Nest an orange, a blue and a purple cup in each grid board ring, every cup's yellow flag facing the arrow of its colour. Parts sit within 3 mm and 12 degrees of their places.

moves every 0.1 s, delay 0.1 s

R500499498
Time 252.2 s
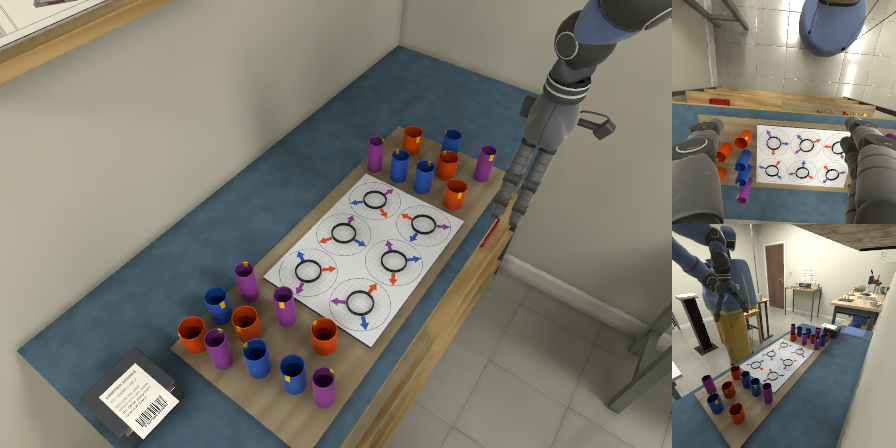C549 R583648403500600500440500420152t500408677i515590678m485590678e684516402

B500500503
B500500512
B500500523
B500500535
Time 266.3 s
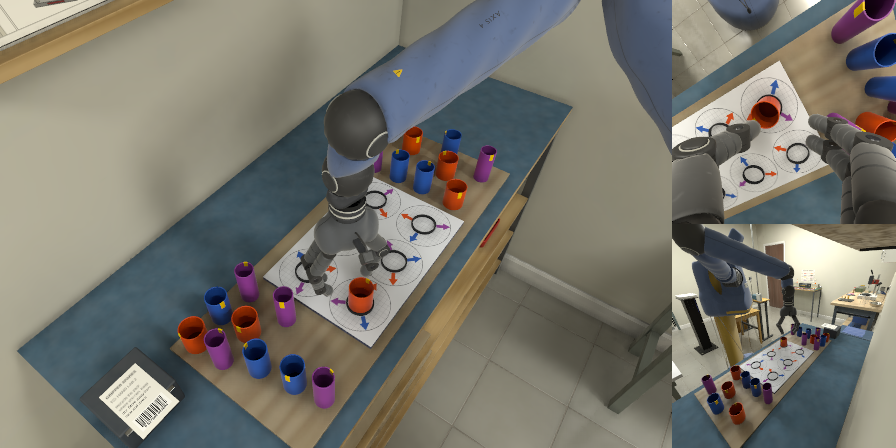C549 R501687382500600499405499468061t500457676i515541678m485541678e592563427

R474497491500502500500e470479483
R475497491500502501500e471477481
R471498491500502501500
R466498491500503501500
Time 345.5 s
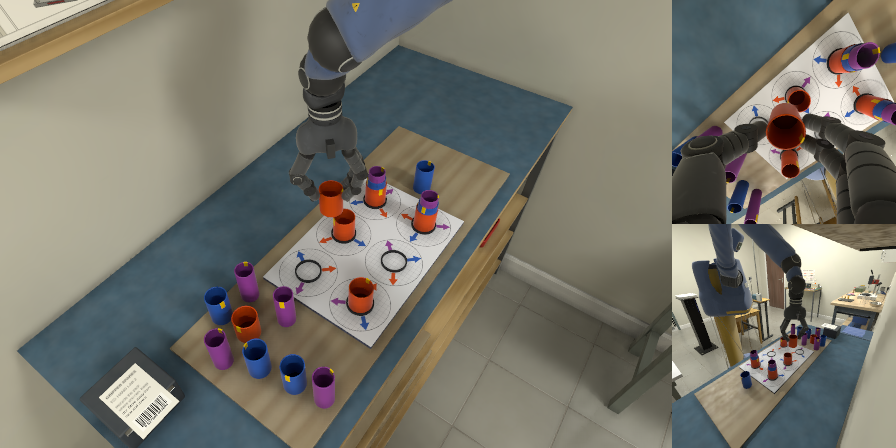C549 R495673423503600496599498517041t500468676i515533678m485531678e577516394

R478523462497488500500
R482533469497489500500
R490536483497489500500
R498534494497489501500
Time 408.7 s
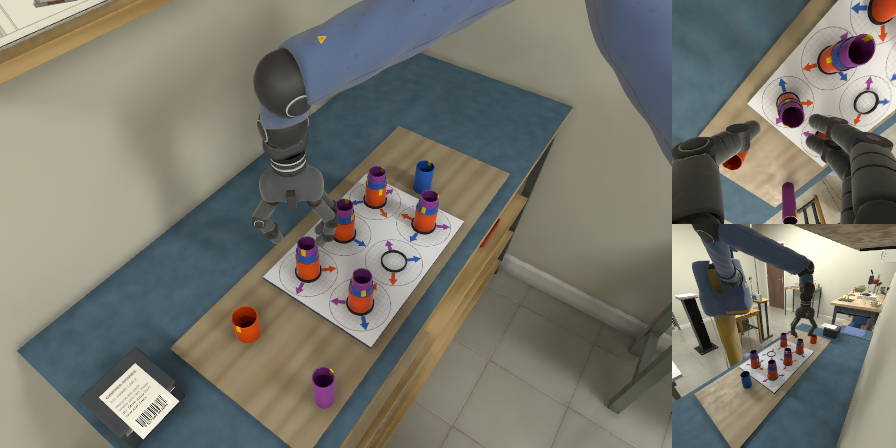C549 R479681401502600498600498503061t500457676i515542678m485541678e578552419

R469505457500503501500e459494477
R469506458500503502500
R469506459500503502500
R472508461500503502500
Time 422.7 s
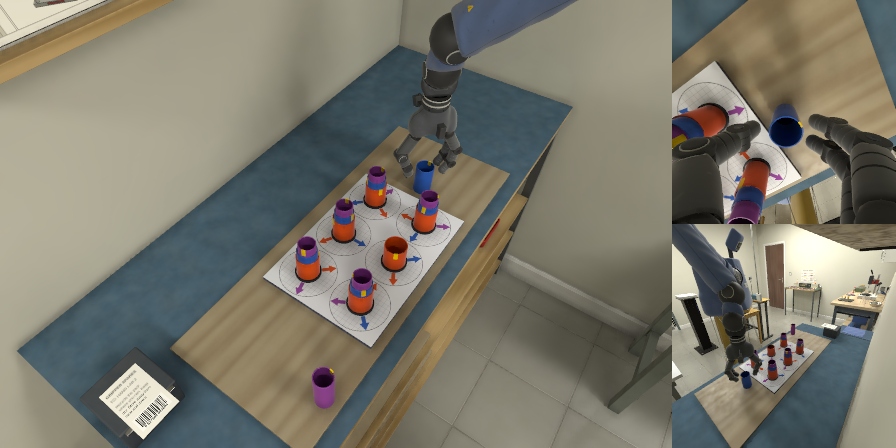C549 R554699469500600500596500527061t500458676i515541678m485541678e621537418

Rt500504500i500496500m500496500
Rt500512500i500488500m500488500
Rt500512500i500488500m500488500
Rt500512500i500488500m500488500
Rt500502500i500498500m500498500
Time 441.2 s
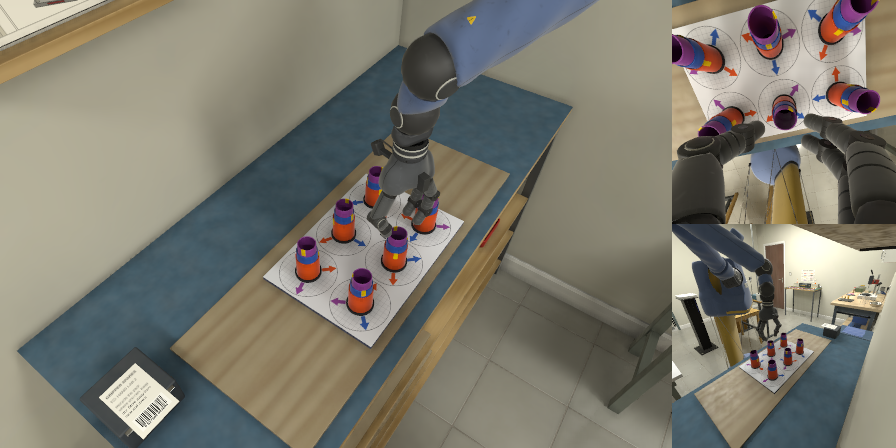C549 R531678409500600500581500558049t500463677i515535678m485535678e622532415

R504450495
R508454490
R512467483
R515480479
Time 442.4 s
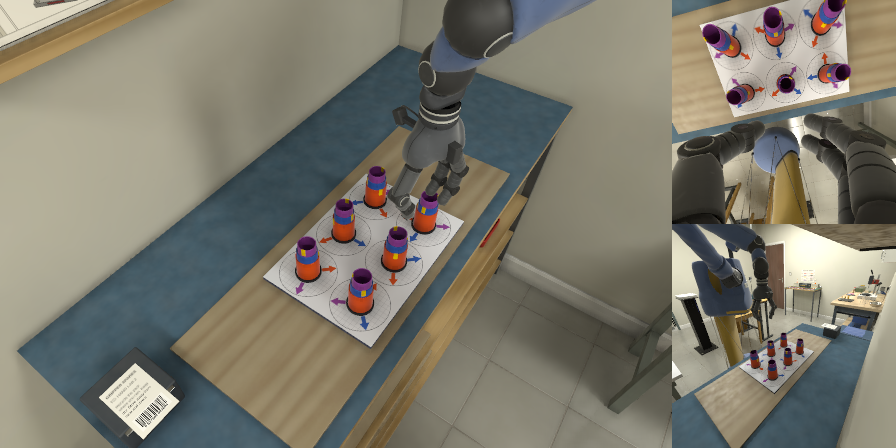C549 R538655399501600499581500558049t500463677i515535678m485535678e635518403

hold
hold
hold
hold
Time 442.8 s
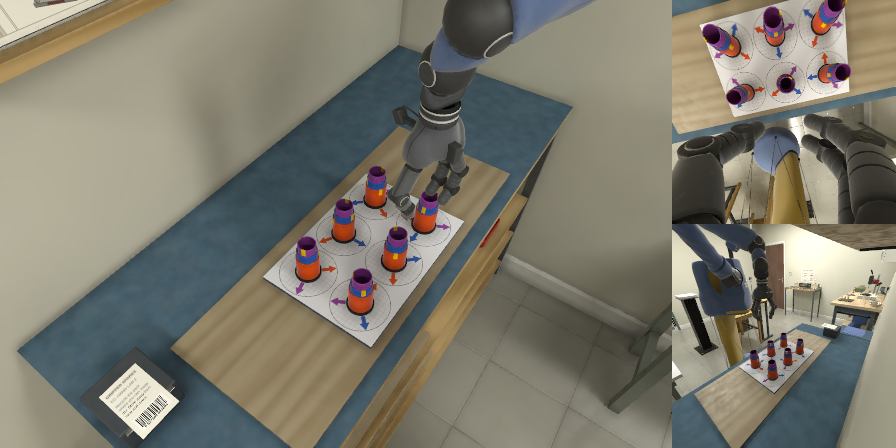C549 R538655399501600499581500558049t500463677i515535678m485535678e635518403

hold
hold
hold
hold
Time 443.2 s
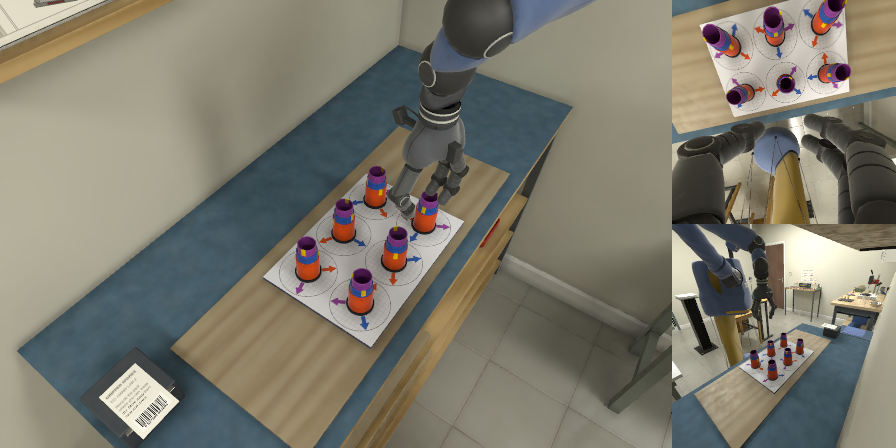C549 R538655399501600499581500558049t500463677i515535678m485535678e635518403

done
